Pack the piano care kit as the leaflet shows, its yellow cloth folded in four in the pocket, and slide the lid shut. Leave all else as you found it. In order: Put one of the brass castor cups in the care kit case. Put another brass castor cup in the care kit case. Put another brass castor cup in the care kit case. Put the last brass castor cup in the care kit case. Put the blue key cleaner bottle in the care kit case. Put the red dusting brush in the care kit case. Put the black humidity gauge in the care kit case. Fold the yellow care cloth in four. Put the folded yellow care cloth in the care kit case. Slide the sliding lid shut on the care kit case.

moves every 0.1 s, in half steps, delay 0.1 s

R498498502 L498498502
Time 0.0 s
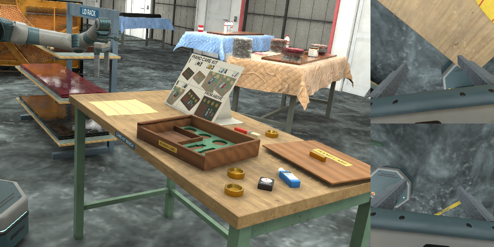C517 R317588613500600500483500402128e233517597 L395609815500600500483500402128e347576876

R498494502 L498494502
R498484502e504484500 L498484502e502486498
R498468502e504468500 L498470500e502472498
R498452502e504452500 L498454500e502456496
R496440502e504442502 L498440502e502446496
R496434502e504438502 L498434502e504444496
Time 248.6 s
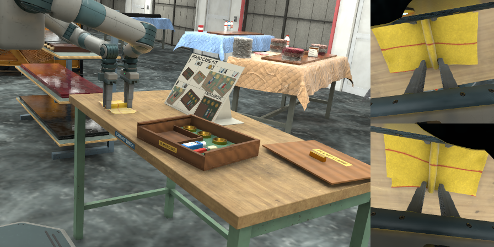C517 R442633744500600500452500588031e462538665 L419633730499600500548500412032e357553787

R500504496500500500497 L498504500500500500497
hold
R500506498500500500497 L500506498500500500497
hold
R498504498500500500497 L498504498500500500497
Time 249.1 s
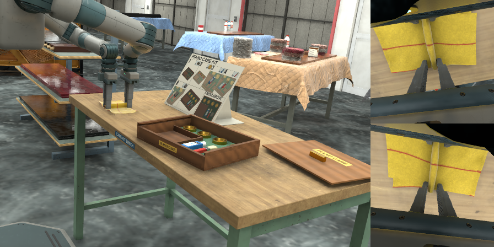C517 R442633744500600500452500588024e462538665 L419633730500600500548500412025e357553787

hold
R500506496500500500497 L498504498500500502497
hold
R500504496500500500497 L500506498500500500497
hold
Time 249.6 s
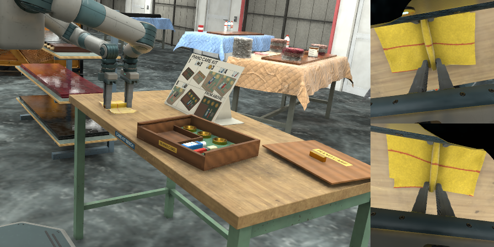C517 R442633744500600500452500588017e462538665 L419633730499600500548500412019e357553787

R500504496500500500497 L498504498500500500497
R500506496
R500506496500500498497 L498504498500500500497
hold
R500504496500500500497 L498506498500500500497
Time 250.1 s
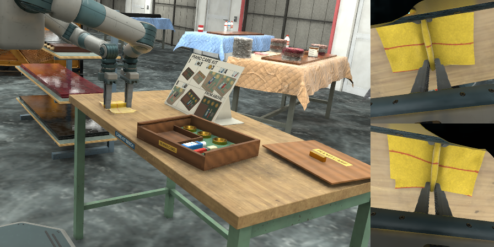C517 R442633744500600501452500588012e462539665 L419633730500600500548500412016e357553787

R500504496500500500500
R503506494500500500497 L498504498500500502497
hold
R503506494500500500497 L498504498500500500497
L498506498500500500497
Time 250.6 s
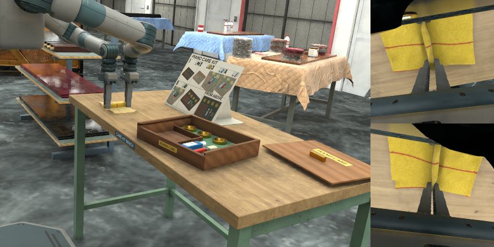C517 R442633744500600501452499588005e462539665 L419633730500600500548500412013e357553787

L498506498500500500497
R502504496
L498504498500500500497
R503506494500500498506
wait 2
R503504494498500500500 L498506496500500502497
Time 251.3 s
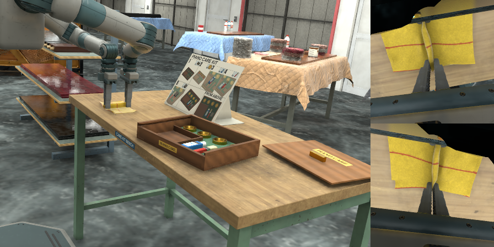C517 R442633744500600501452499588005e462539665 L419633730500600500548500412011e357553787

hold
R502506496
L498504498
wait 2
R502504496
L498506498
hold
R502506496
